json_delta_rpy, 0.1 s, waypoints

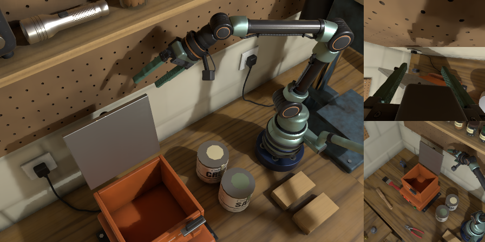R 405 -205 453, 68 -34 -65, -71 -10 -69, 80. Camera 671 335 1065, -34 -50 -80, -82 57 0

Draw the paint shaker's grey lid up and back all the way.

{"arm": {"position": {"x": -31.4, "y": 5.2, "z": 2.8}, "rotation": {"roll": -0.1, "pitch": -0.4, "yaw": -1.3}}}
